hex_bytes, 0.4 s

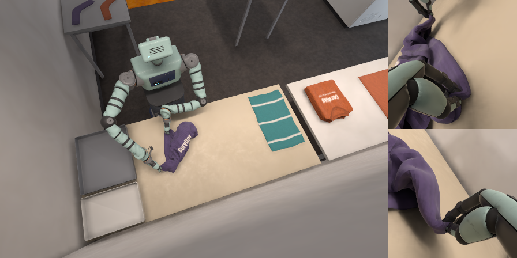R -217 1386 190, 19 97 -17, 71 -25 -66, 0, tips 10 43 100, 19 46 105, 3 44 103. L -178 1417 496, 0 100 0, -10 0 100, 0, tips 12 -38 101, 18 -48 105, 2 -47 104. Base. Camera 1430, 2 94 34, 100 -3 0

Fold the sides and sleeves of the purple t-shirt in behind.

800800800800800800FFF8008008008008008008008008007B07E5707800800800FFF800800800800800800800800800800800800
